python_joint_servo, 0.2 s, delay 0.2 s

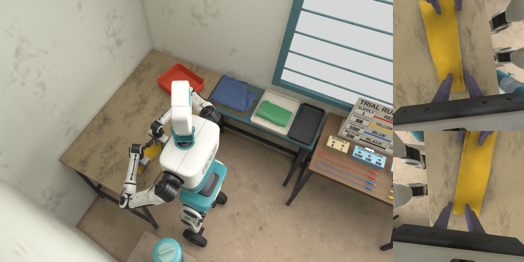R joints 59 37 -85 116 58 -88 -4, 369 -122 824, 7 -1 -100, 99 -13 7, 40. L joints 44 21 -66 105 46 -101 152, 395 59 823, 7 -1 -100, -99 13 -7, 40. Torso joints 409. Base. Camera -357 589 2596, 27 -45 -85, -89 -46 -4
right.servo_j([1.026, 0.642, -1.482, 2.023, 1.005, -1.534, -0.071])
right.gripper.move(0.040)
left.servo_j([0.775, 0.362, -1.152, 1.831, 0.803, -1.764, 2.647])
left.gripper.move(0.040)
torso.move(0.409)
base.move(0.000, 0.000, 0.000)

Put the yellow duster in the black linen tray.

right.servo_j([1.011, 0.639, -1.492, 2.010, 0.986, -1.517, -0.075])
left.servo_j([0.763, 0.364, -1.159, 1.821, 0.790, -1.745, 2.641])
